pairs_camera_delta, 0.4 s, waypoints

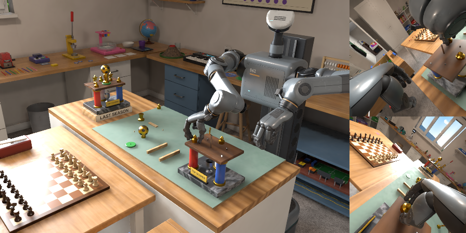R 81 89 1341, -4 91 42, -78 -30 55, 32, tips 16 22 124, 26 70 125, 6 69 124, -13 40 64. L 324 93 1157, -2 91 41, 89 -17 43, 35, tips 17 -21 123, 26 -72 124, 6 -72 124, -13 -40 66. Base. Camera 799, 2 -91 -40

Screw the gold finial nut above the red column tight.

R: position x=+0 y=+0 z=+0 rotation rx=+0.1 ry=-3.9 rz=-1.8 grip=-1 thumb thumb_x=+0 thumb_y=+1 thumb_z=+0 index index_x=+0 index_y=+0 index_z=+0 middle middle_x=+0 middle_y=+0 middle_z=+1 ring ring_x=+0 ring_y=+0 ring_z=+3 | L: position x=+0 y=+0 z=+0 grip=-1 thumb thumb_x=+0 thumb_y=+0 thumb_z=+0 index index_x=+0 index_y=+0 index_z=+1 middle middle_x=+0 middle_y=-1 middle_z=+0 ring ring_x=+0 ring_y=+0 ring_z=+0 | base forward=+0 left=+0 turn_left=+0.0
